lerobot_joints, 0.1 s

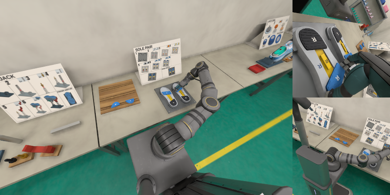R joints 84 88 90 55 -50 105 -125, 384 -323 39, 21 6 -98, -14 99 3, 64, tips 12 2 105, 17 78 106, 4 78 106. Torso joints 484. Base. Head -23 54. Camera 6 129 646, 54 -23 -81, -39 -92 0
{"j1.pos": 84.4, "j2.pos": 88.3, "j3.pos": 90.4, "j4.pos": 55.0, "j5.pos": -50.3, "j6.pos": 105.3, "j7.pos": -125.4, "grip.pos": 79, "thumb_x.pos": 12.4, "thumb_y.pos": 1.6, "thumb_z.pos": 104.8, "index_x.pos": 17.3, "index_y.pos": 77.8, "index_z.pos": 105.8, "middle_x.pos": 3.5, "middle_y.pos": 77.7, "middle_z.pos": 105.5, "t1.pos": 483.9, "forward.pos": 0.0, "left.pos": 0.0, "turn_left.pos": 0.0, "pan.pos": -22.8, "tilt.pos": 54.5}

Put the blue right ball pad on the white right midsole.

{"j1.pos": 84.2, "j2.pos": 88.3, "j3.pos": 90.4, "j4.pos": 54.8, "j5.pos": -50.3, "j6.pos": 105.3, "j7.pos": -125.4, "grip.pos": 61, "thumb_x.pos": 12.9, "thumb_y.pos": 3.6, "thumb_z.pos": 104.3, "index_x.pos": 17.8, "index_y.pos": 76.8, "index_z.pos": 105.8, "middle_x.pos": 3.6, "middle_y.pos": 77.2, "middle_z.pos": 105.5, "t1.pos": 483.8, "forward.pos": 0.0, "left.pos": 0.1, "turn_left.pos": 0.0, "pan.pos": -22.8, "tilt.pos": 54.5}
